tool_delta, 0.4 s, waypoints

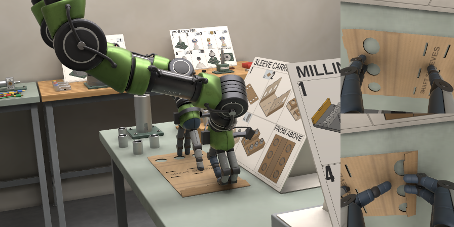R 98 426 1172, 0 100 2, 28 2 -96, 22, tips 0 -20 127, 12 20 128, -12 19 128. L 32 418 1356, 0 100 1, 28 1 -96, 126, tips 0 76 145, 12 -73 147, -12 -73 147. Base. Camera 1284, -1 21 98, 100 6 0

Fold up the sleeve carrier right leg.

R501508494501500500512t500495502i500507504m500507504 L497499517505499499491t500496502i500505502m500508503 B500499500
